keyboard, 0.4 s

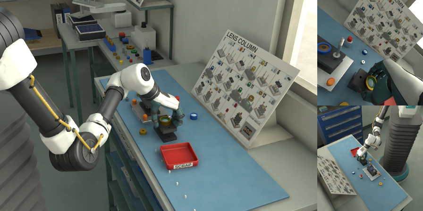R 29 665 1019, 0 100 0, 93 0 37, 45, tips 15 17 125, 21 76 125, 4 76 125, -12 76 122, -27 80 109. Base. Camera 1593, 1 51 86, 100 -1 0

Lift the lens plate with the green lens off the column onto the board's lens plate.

> f19 x15 thumb -1 -14 3 index 0 7 1 middle 0 4 1 ring 1 2 1
